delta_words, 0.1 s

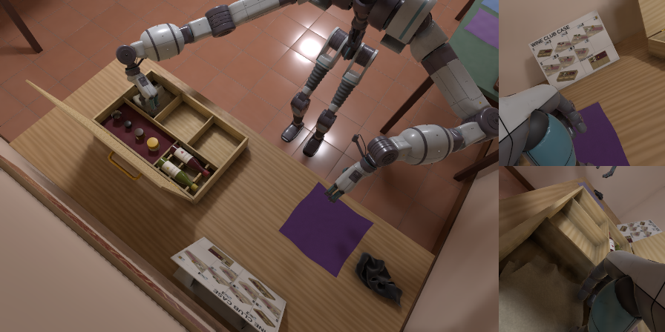R -378 1336 877, -16 96 -24, 73 -5 -68, 42, tips 21 27 153, 30 90 154, 6 89 154. L 438 1203 444, -11 99 8, 61 0 80, 50, tips 21 -23 153, 30 -93 154, 6 -93 155. Base. Camera 2197, 7 91 40, 100 -8 0

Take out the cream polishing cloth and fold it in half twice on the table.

R down 2 open 1t500500500i500500500m500500500 L right 0 open 1t500500500i500500500m500500500 B500500500
